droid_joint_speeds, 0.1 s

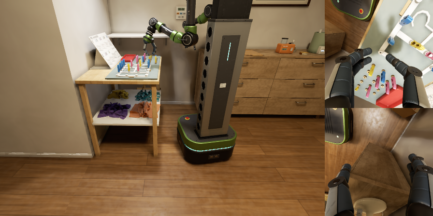R joints -23 55 21 -1 -116 4, 618 0 868, 2 -6 -100, 94 35 0, 126, tips 0 -75 146, 12 74 147, -12 74 147. L joints 46 -11 123 -29 -95 -128, 273 475 888, 0 -12 -99, -27 96 -12, 31, tips 0 25 145, 12 -24 147, -12 -24 147. Torso joints 657. Base. Camera -1268 636 1188, 87 -15 -48, -17 -99 0

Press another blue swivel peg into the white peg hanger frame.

[0.00, -0.01, 0.02, 0.00, -0.01, 0.00, 0.00, 0.000, 0.000, 0.000, 0.000, 0.000, 0.000, 0.000, 0.000, 0.000, -0.59, 0.26, -0.25, -0.12, -0.19, 0.42, 0.75, 0.000, 0.000, 0.000, 0.000, 0.000, 0.000, 0.000, 0.000, 0.000, 0.000, 0.000, 0.000, 0.00]
